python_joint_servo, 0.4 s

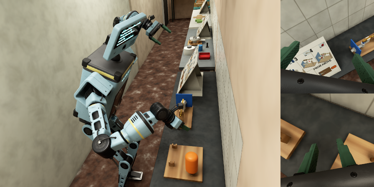R joints 69 58 -32 112 -107 70 -2, 562 -283 130, 53 41 -74, 64 -77 3, 38. L joints 52 132 21 131 -59 48 8, 386 255 459, 80 -21 -56, -49 -76 -43, 110. Torso joints 415. Base. Camera 663 -1197 887, -29 82 -50, 96 26 -13
right.servo_j([1.208, 1.013, -0.564, 1.954, -1.868, 1.227, -0.035])
right.gripper.move(0.038)
left.servo_j([0.900, 2.307, 0.375, 2.278, -1.032, 0.830, 0.138])
left.gripper.move(0.110)
torso.move(0.415)
base.move(0.000, 0.000, 0.000)

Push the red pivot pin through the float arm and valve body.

right.servo_j([1.082, 1.128, -0.490, 1.959, -1.998, 1.110, 0.191])
right.gripper.move(0.042)
left.servo_j([0.900, 2.308, 0.375, 2.278, -1.032, 0.831, 0.139])
